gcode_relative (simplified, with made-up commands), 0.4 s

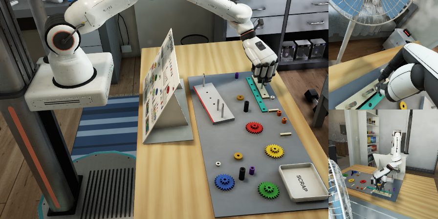R 828 80 57, 2 -4 -100, 53 -85 4, 0, tips 22 53 176, 23 78 178, 9 62 94, -14 58 83, -30 58 75. Base. Camera 427 -1044 842, -2 78 -63, 100 -3 -7

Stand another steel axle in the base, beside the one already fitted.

G91 G1 X-0.5 Y-0.4 Z7.0
M100 (middle) 0.1 1.3 -3.1
M100 (ring) -1.1 2.0 -2.1
M100 (little) -0.5 0.9 -1.9
